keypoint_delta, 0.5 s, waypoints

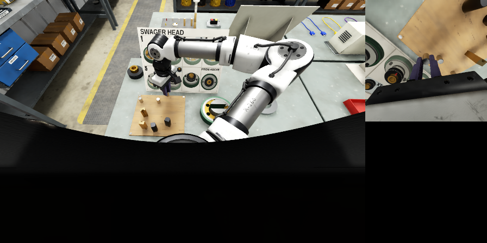R -80 480 416, 0 100 0, -53 0 -85, 18. Base. Head 0 63. Camera 557, 0 89 45, 100 0 0

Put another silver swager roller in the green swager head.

R516472495498500495504500505 B500500500
